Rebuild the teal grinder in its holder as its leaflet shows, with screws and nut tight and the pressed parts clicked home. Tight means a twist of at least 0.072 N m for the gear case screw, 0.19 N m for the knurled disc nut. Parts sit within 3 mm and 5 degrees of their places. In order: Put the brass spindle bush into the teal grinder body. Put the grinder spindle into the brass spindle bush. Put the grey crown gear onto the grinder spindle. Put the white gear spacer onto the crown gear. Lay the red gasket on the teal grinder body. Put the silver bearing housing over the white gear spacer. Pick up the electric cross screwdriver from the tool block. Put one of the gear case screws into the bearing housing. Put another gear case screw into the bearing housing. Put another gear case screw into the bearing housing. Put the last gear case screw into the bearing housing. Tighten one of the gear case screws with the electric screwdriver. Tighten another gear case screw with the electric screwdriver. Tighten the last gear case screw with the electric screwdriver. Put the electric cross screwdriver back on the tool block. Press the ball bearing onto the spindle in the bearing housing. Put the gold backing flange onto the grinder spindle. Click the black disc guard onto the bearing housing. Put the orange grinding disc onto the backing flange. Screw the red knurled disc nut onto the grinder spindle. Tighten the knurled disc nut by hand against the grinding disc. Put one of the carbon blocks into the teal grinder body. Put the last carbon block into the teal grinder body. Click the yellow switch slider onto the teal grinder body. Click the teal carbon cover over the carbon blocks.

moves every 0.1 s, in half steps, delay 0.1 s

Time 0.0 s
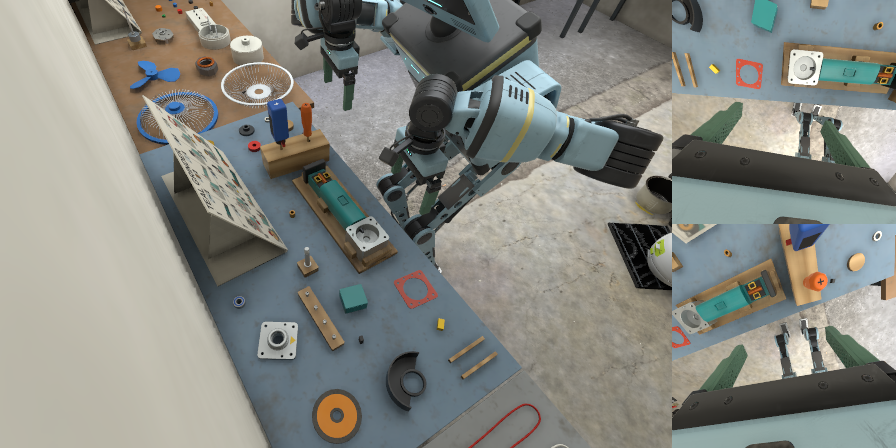C554 R503650460500600500460500592110e483629526 L541655387500600500460500592110e615609370

hold
R500502500 L500502500
Re499498502 Le500496500
Re498494503 Le501490498
Re498490503 Le501484498
R500502500e499488506 L500502500e500480496
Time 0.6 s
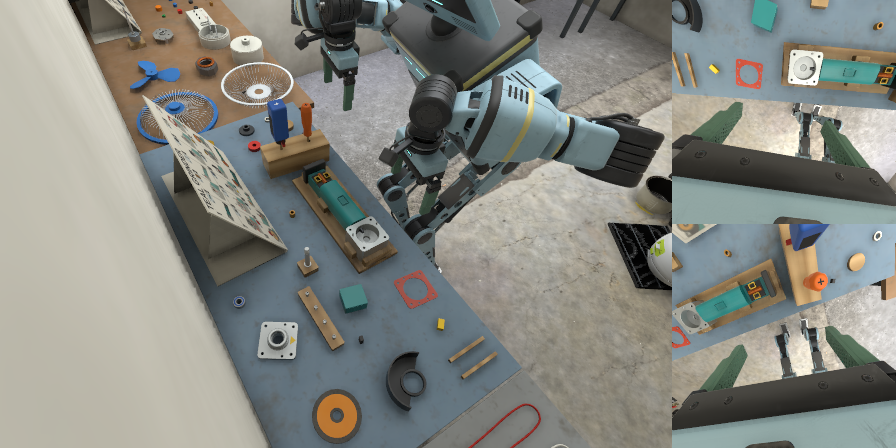C554 R503650460500600500460500592110e482628527 L541655387500600500460500592110e616608370

Re498486508 Le500476496
Re498484508 L500502500e501472498
Re500484509 Le501472498
Re500482509 Le499470497
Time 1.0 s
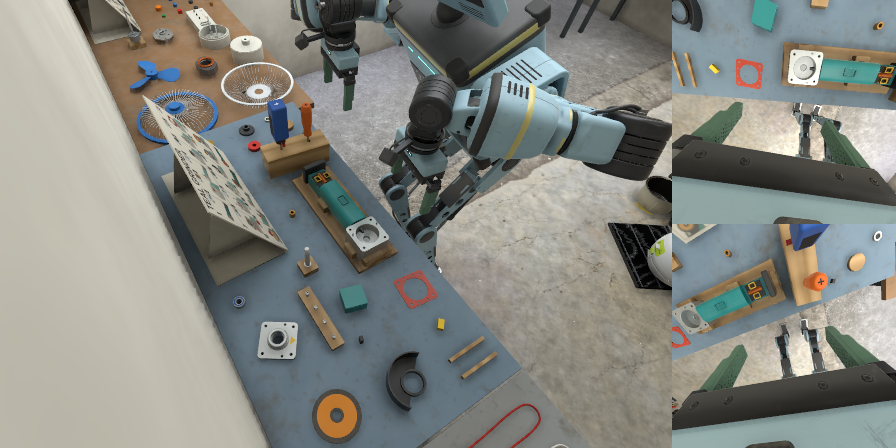C554 R503650460500600500460500592110e482625528 L541655387500600500460500592110e616603369

Re501480510 Le499466497
Re502480508 Le498466499
Re502482508 L500500500e497470501
R500500500e503484506 Le497474501
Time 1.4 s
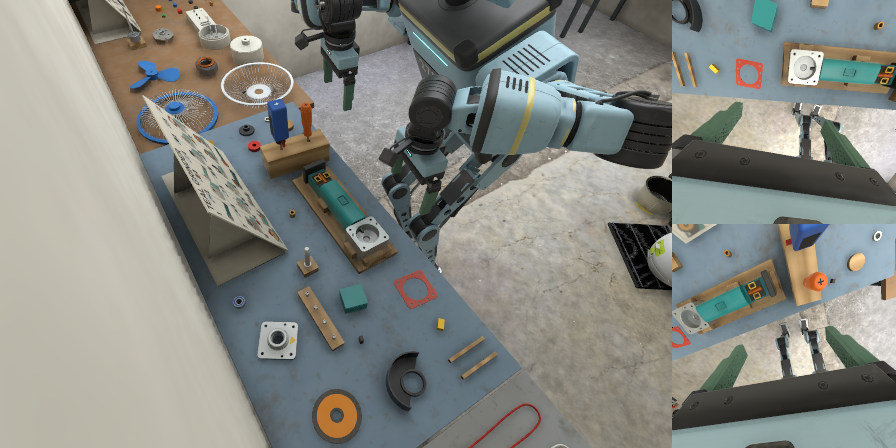C554 R503650460500600500460500592110e482621530 L541655387500600500460500592110e616596369

Re503486506 L500498500e500478500
R500498500
L500498500
hold
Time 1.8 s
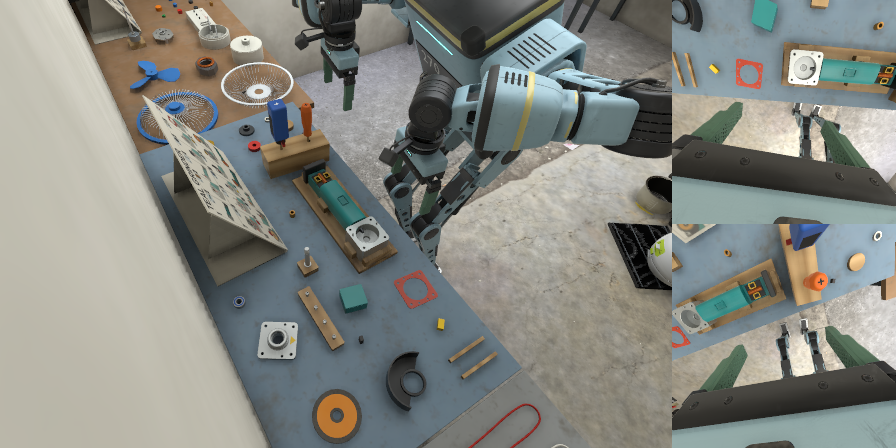C554 R503650460500600500460500592110e483618531 L541655387500600500460500592110e615592369

hold
hold
hold
hold
L500500500 B502504500
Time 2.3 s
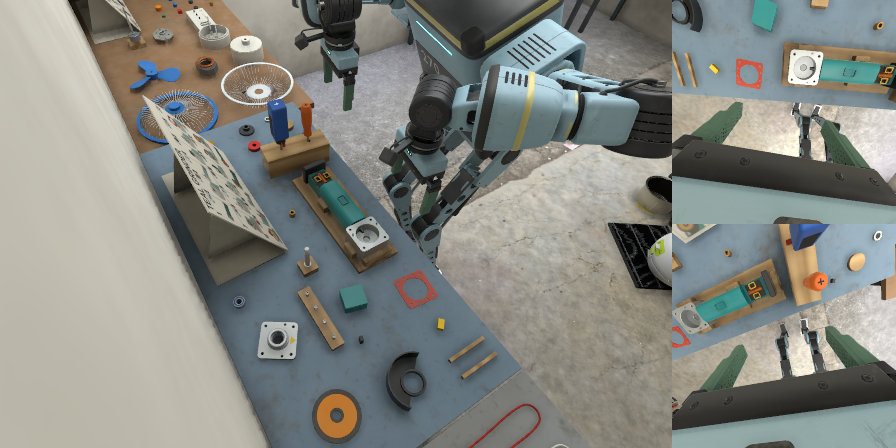C554 R503650460500600500460500592110e483618531 L541655387500600500460500592110e615592369

B505509500
B509515500
B512520500
B514524500
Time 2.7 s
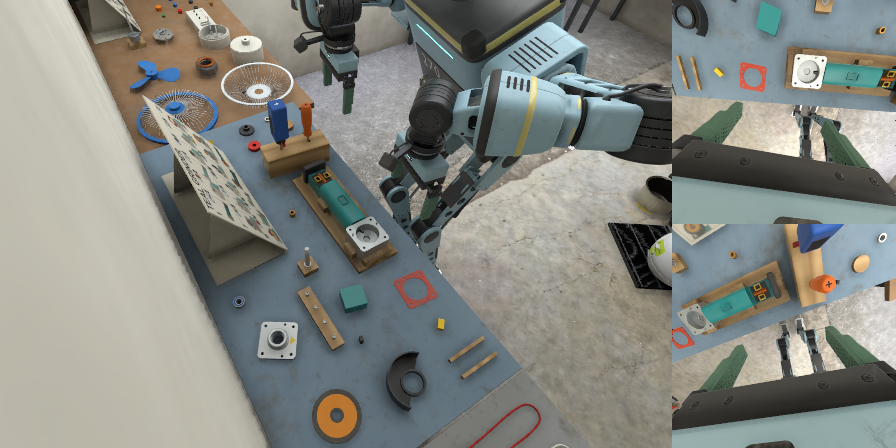C554 R502650455500600500460500592110e483618527 L540655382500600500460500592110e615592365

B516528500
B518531500
B520534500
B521536499
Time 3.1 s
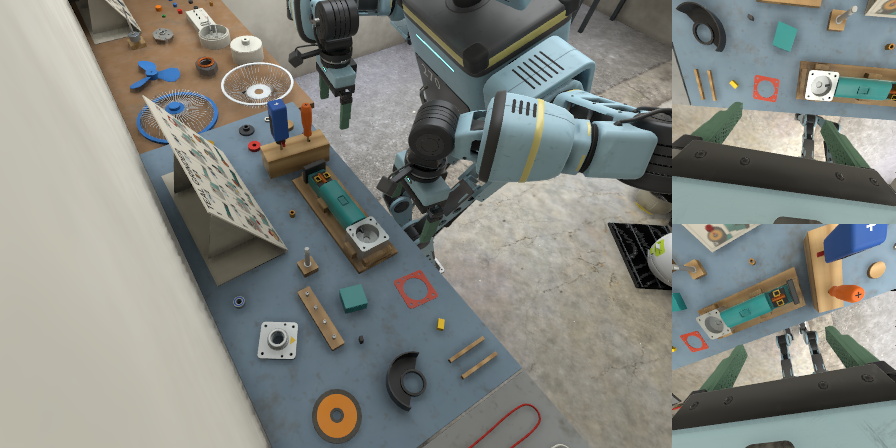C554 R501650441500600500460500592110e481618514 L538655368500600500460500592110e613592351

B521537499
B521536500
B520535500
B519533500
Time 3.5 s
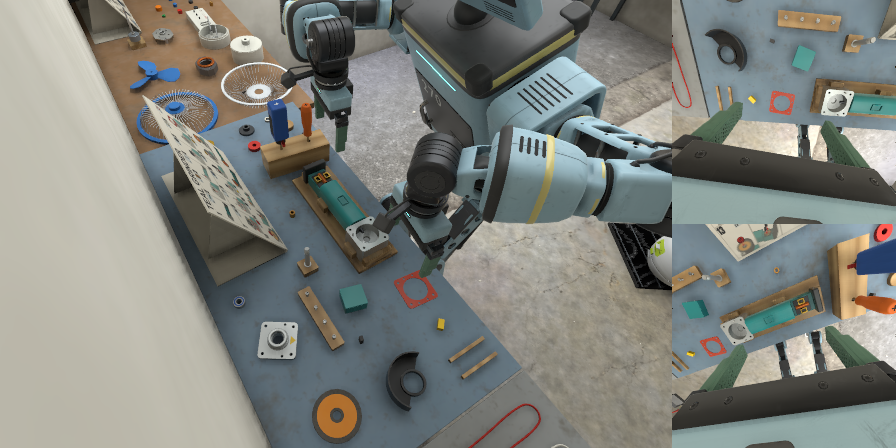C554 R498650423500600500460500592110e479618496 L536655349500600500460500592110e611592333

B517530500
B515526500
B513522500
B510517500
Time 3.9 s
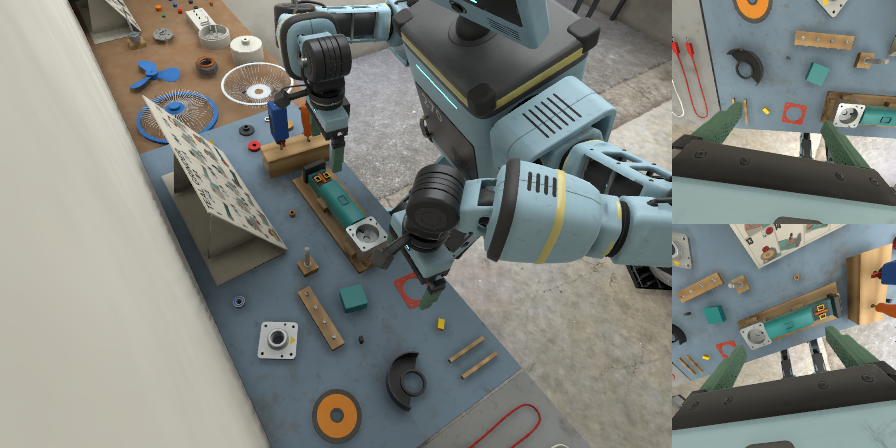C554 R497650408500600500460500592110e477618481 L534655334500600501460499592110e609592318

B507512500
B504507500
hold
hold
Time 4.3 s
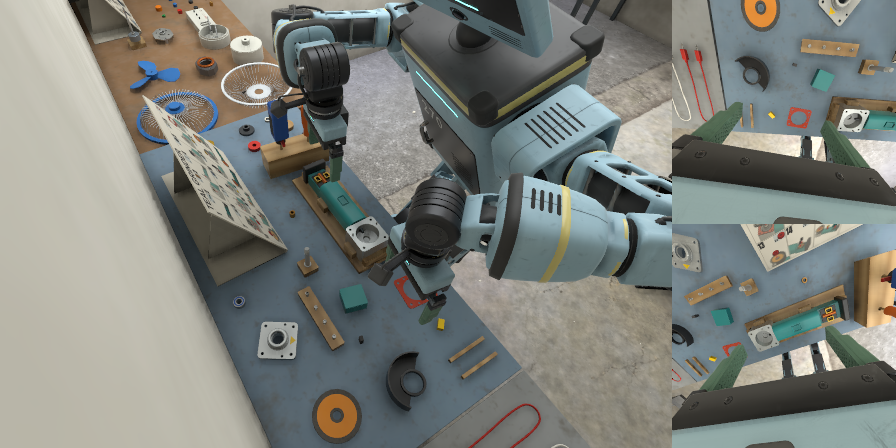C554 R496650403500600500460500592110e476618474 L534655329500600501460499592110e608592311

hold
hold
hold
R496500507
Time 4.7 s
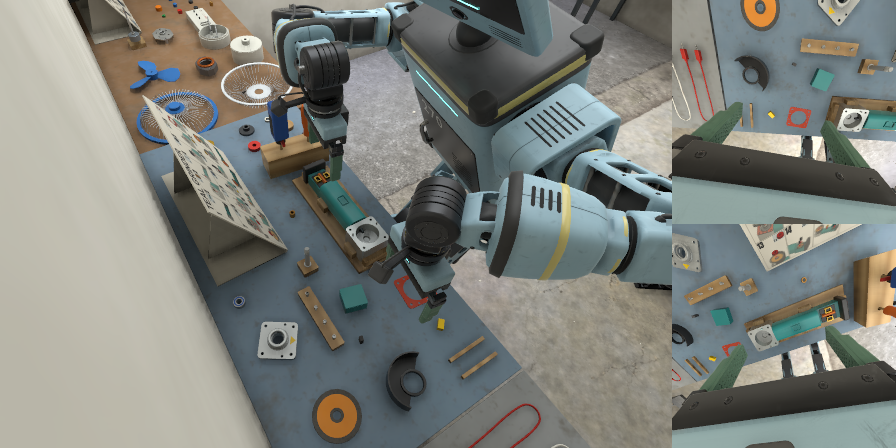C554 R496650403500600500460500592110e476618474 L534655330500600500460500592110e608592312

R490500517500500500497e494486522
R481498533e491468541
R474496547500500500497e489458560
R464498565e490456579
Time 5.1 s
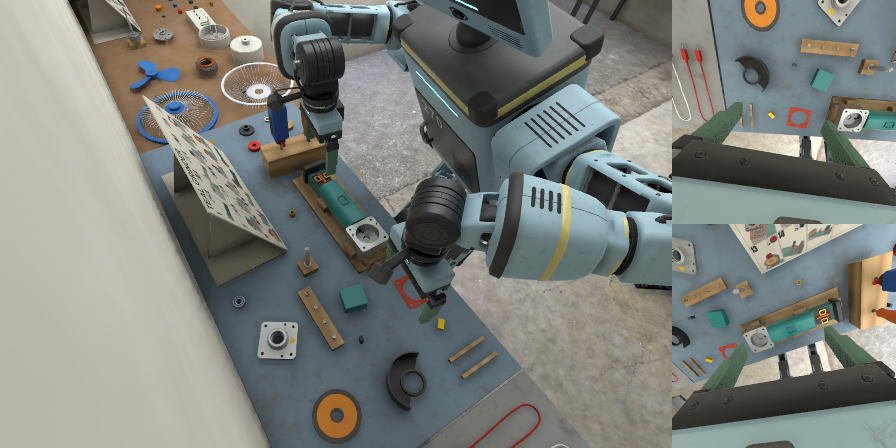C554 R493650408500600500460500592104e475615479 L534655330500600500460500592110e608592311

R456496574500500500496
R454498582e490496588
R451502587501500498496
R451496587
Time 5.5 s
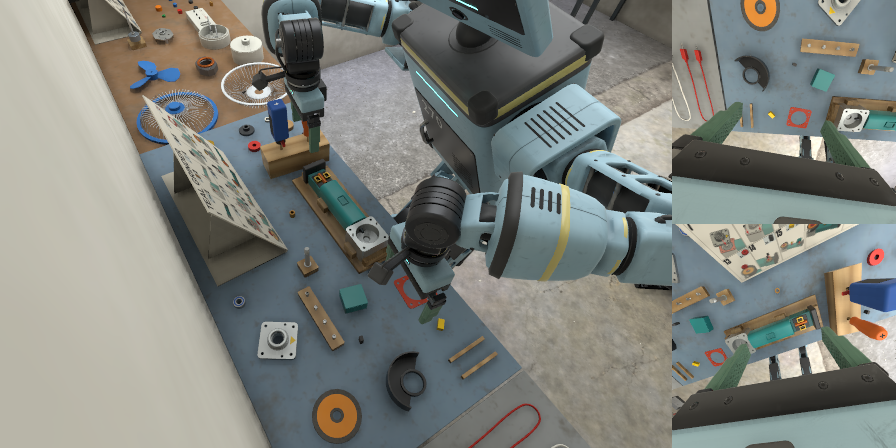C554 R484650425500600500461500592096e473610497 L534655330500600500460500592110e608592311

R453494588500500500497
R452500590e509508590
R450502589500500500496
R449500586
